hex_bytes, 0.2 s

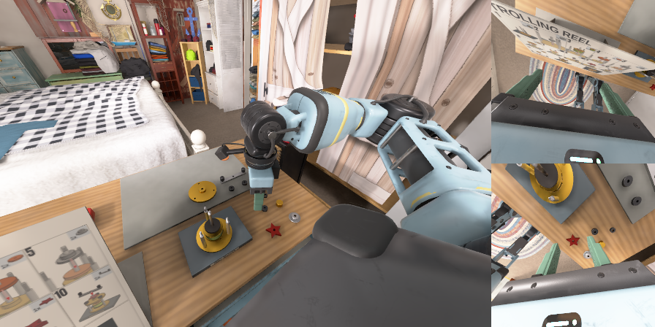R 30 344 285, -1 100 0, -4 0 100, 53. L -421 165 -5, 0 100 0, 79 0 62, 110. Base. Head -38 39. Camera 503, 0 63 78, 100 0 0

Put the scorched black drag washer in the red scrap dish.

A4378781080D7F98007EA800800800800800800000800800800800800
